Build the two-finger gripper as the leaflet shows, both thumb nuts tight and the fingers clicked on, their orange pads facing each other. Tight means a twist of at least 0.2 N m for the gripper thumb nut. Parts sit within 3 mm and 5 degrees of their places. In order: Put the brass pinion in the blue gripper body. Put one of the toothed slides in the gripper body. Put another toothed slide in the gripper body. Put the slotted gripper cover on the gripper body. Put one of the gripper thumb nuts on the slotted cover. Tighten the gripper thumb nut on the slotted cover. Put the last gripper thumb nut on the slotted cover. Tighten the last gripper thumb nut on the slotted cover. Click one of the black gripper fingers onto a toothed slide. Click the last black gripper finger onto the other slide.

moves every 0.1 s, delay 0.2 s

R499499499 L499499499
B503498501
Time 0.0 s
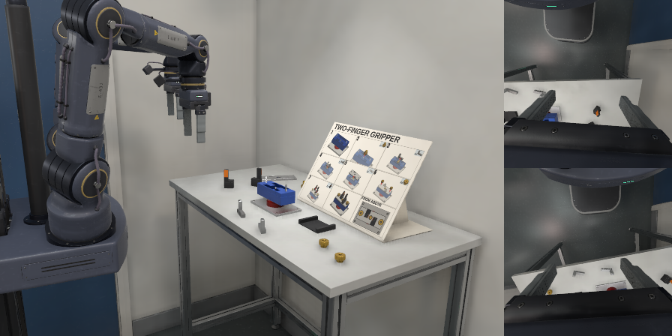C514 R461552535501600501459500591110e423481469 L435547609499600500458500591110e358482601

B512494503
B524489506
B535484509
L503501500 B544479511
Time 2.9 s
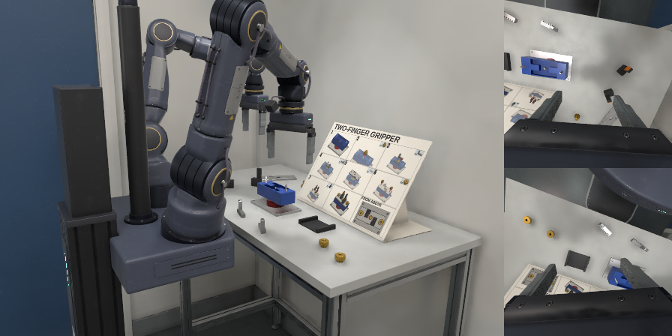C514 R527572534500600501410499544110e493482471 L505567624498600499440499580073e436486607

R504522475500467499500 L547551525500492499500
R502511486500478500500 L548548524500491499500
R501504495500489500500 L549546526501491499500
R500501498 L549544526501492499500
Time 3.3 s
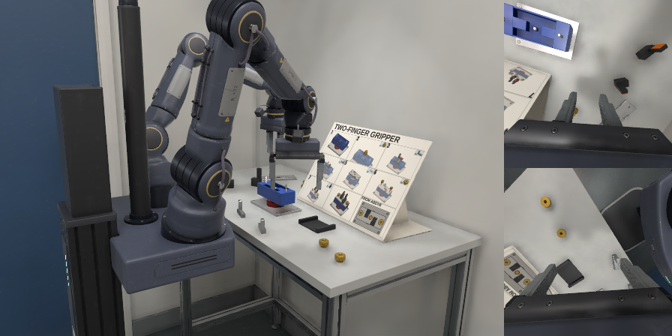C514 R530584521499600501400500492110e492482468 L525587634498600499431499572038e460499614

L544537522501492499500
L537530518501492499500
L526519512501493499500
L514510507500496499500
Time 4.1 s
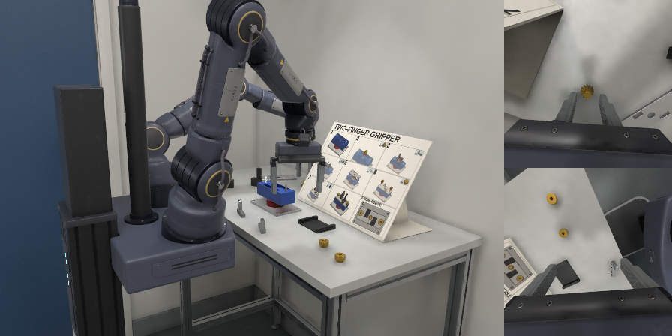C514 R530585521499600501401499486110e492482468 L549609646499600500419499559038e482524618

hold
hold
hold
hold
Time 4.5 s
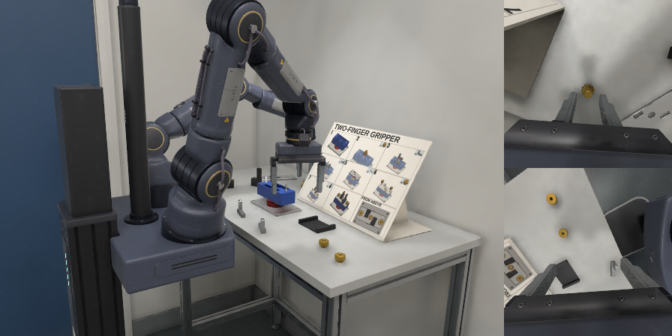C514 R531585521499600501401499486110e492482468 L550609646499600500420499559038e482524618

R498499499
L498498499
hold
R499499500
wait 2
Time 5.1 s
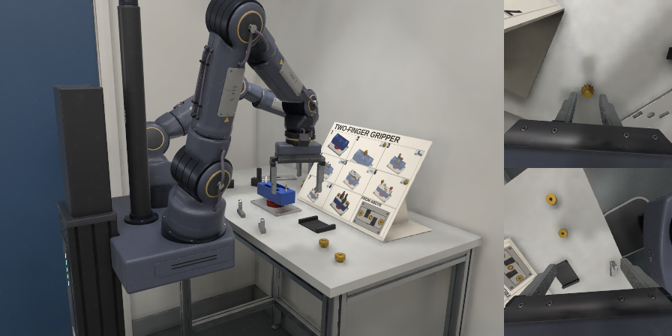C514 R530585521499600501401499486110e492482468 L549609646499600500420499559038e482524618

L499503500
L499507500
L498512500
L498513500
L499511500
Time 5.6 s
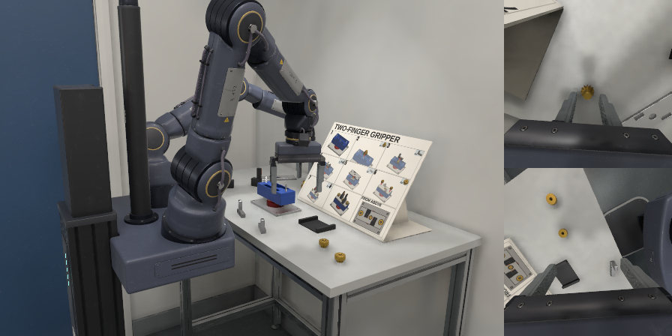C514 R530585521499600501401499486110e492482468 L549611646499600500420499559038e482525618

L499508500
hold
hold
hold
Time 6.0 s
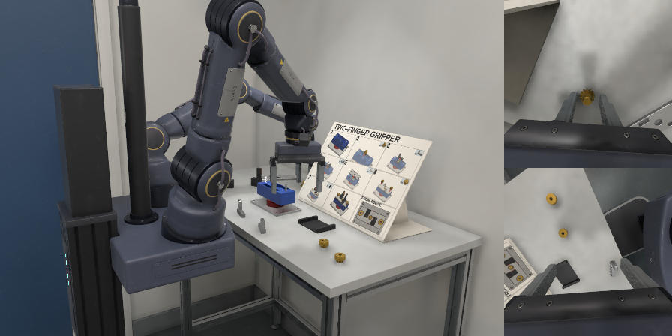C514 R530585521499600501401499486110e492482468 L549615646499600500420499559038e483527618

L499499499500500499462
hold
hold
hold
hold
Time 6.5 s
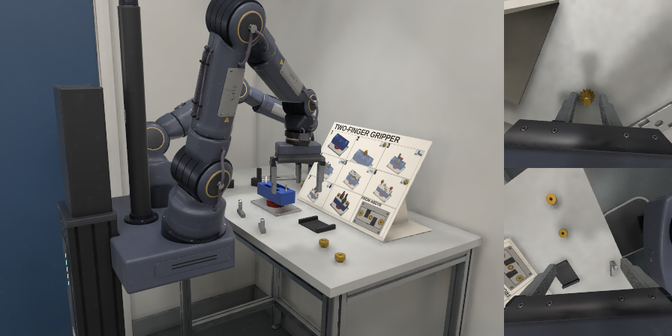C514 R530585521499600501401499486110e492482468 L549615646500600500420500559038e483526618

hold
hold
hold
L499496500
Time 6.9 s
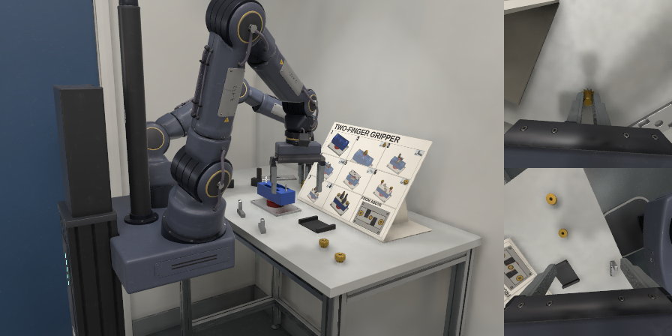C514 R530585521499600501401499486110e492482468 L549615646500600500420500559015e483526618

L499490500
L500480500
L500469499
L499466499
L499473499
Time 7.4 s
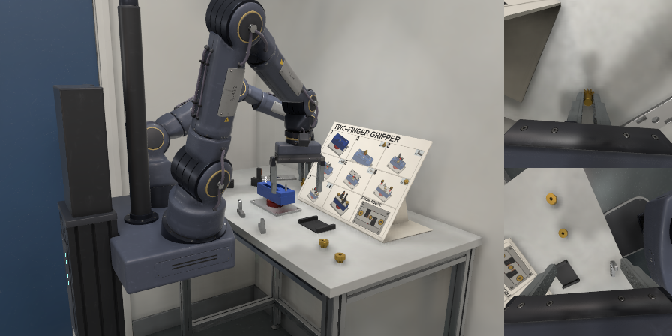C514 R530585521499600501401499486110e492482468 L549610646500600500419500559015e481523618

L499484500
L499492500
hold
hold
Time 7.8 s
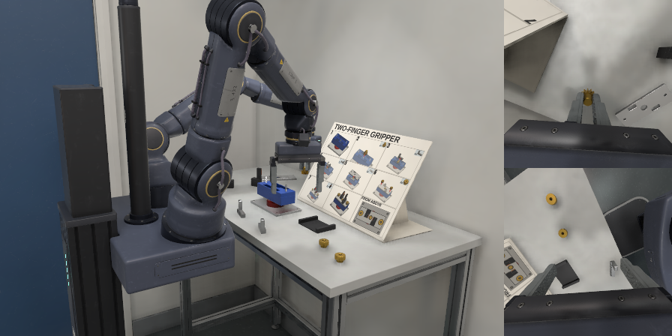C514 R530585521499600501401499486110e492482468 L549600646500600500420500559015e480520617

L497496496500498500500
L495491491500496500500
L488487477500492500500
L481486463500489500500
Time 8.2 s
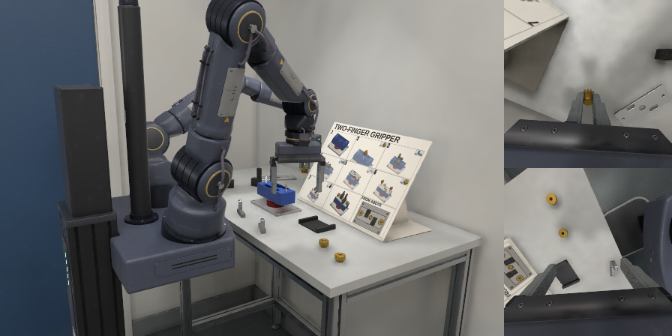C514 R530585521499600501401499486110e492482468 L549599644500600500418500557015e479518616

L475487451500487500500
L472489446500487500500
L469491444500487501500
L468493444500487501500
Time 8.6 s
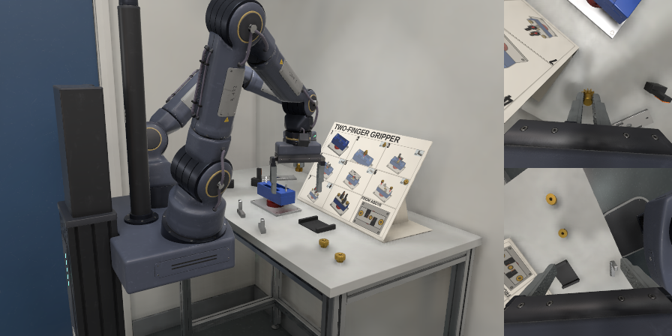C514 R530585520499600501401499486110e492482468 L539594626500600500409500542015e470503608

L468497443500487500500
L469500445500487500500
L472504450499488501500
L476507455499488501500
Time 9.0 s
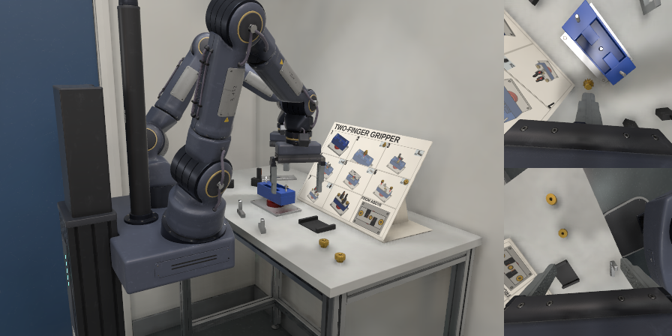C514 R530585520499600501401499486110e492482468 L526593603500600501403500524000e461492597

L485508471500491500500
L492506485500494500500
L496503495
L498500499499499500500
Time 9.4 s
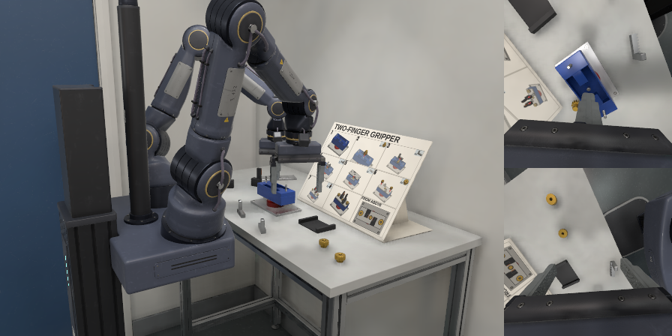C514 R530585520499600501401499486110e492482468 L520595590500600501401500512000e458489592

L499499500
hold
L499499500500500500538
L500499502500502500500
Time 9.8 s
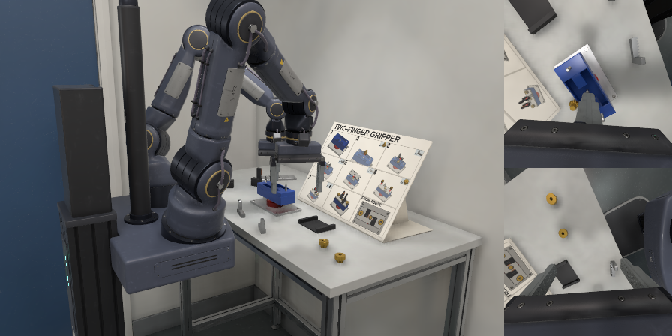C514 R530585520499600501401499486110e492482468 L519596590499600500401499510000e458489591

L503499506500505500500
L508500514500508500500
L513502523500512500500
L517507530500514500500
L517512531500514500500
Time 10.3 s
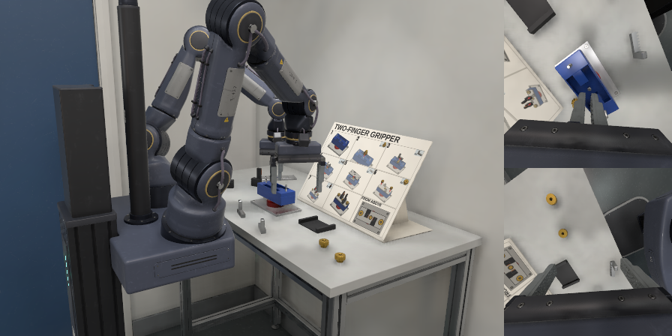C514 R530585520499600501401499486110e492482468 L522596594499600500402499518023e460491594

L514521526500512499500
L509528517500510499500e517518516
L504525508
L501515503501502500500
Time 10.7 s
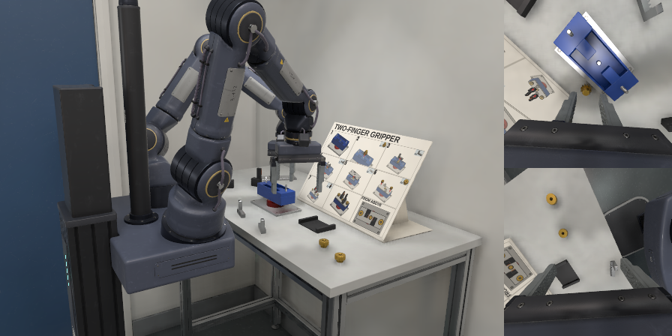C514 R530585521499600501401499486110e492482468 L529603605499600500407500537038e468498601

L500506500
hold
hold
hold
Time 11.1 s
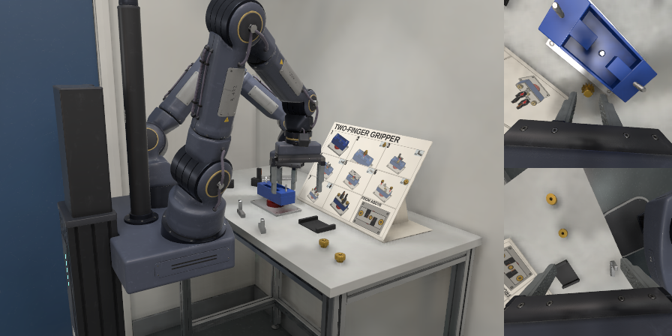C514 R530585520499600501401499486110e492482468 L529609606499600500408499540038e470500602

L498503499
L498508499
L498512500
L498513500
L499511500
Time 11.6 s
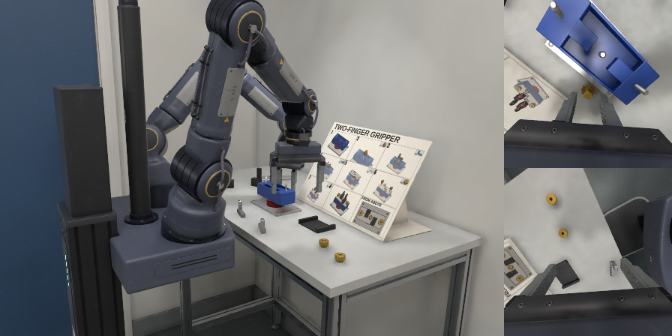C514 R530585520499600501401499486110e492482468 L529611606499600500408499540038e471501602

L499507500
hold
hold
L499499500500500499462
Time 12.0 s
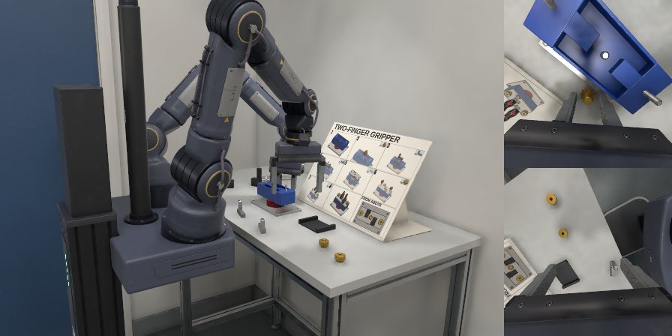C514 R530585520499600501401499486110e492482468 L529615606499600500408499540038e473502602

hold
hold
hold
hold
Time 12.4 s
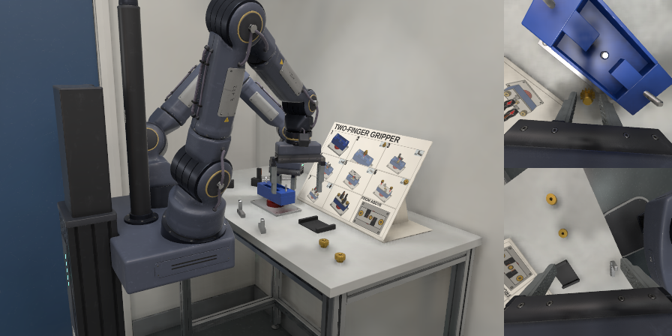C514 R530585520499600501401499486110e492482468 L529615606500600500408500540038e473502602

hold
L499500500
hold
L499499500
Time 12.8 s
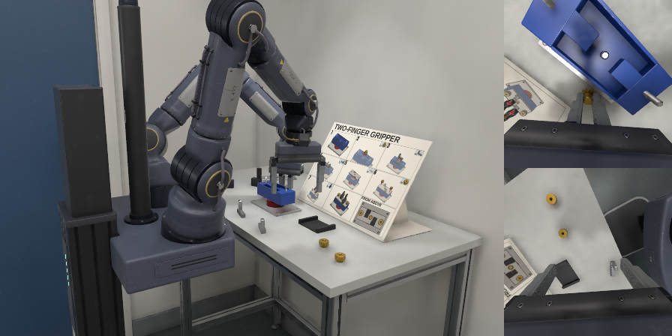C514 R530585520499600501401499486110e492482468 L529615606500600500408500540015e473502602

L499493500
L499485500
L499473499
L499466499
L499468499
L499477500
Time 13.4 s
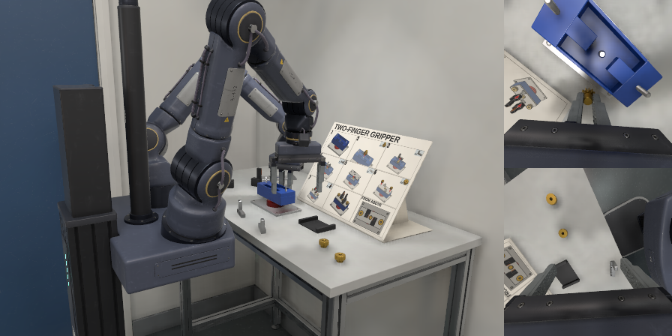C514 R530585520499600501401499486110e492482468 L529608606500600500408500540015e468498601

L499488500
hold
hold
hold
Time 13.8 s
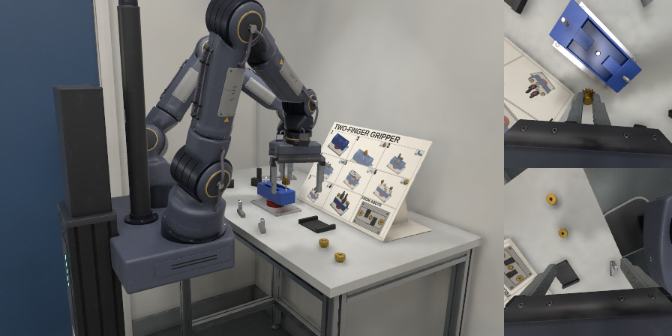C514 R530585520499600501401499486110e492482468 L529600606500600500408500540015e465496601

hold
L497492496
L495484492
L490481482
L484485473500499500500
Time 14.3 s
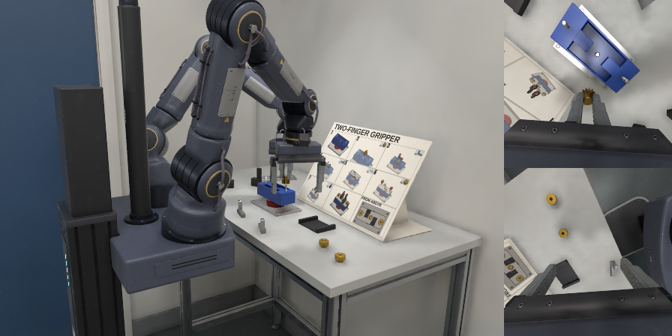C514 R530585521499600501401499486110e492482468 L528597605500600500408500540015e463494600

L481494467
L481502469499499501500
L486506478499499501500
L492505487
